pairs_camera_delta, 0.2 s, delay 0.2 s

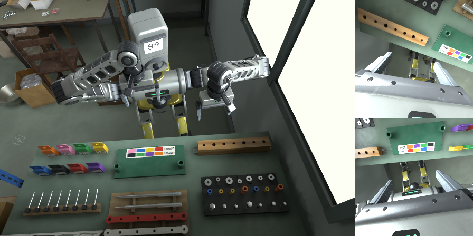R -131 -66 750, 6 59 81, -98 17 -5, 110. L 142 -15 778, 6 59 81, -98 17 -5, 110. Base. Camera 881, -6 -59 -81

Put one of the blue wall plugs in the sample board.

R: position x=+0 y=+0 z=+0 | L: position x=+0 y=+0 z=+0 rotation rx=-0.1 ry=+0.0 rz=+0.0 | base forward=+34 left=-3 turn_left=-9.5
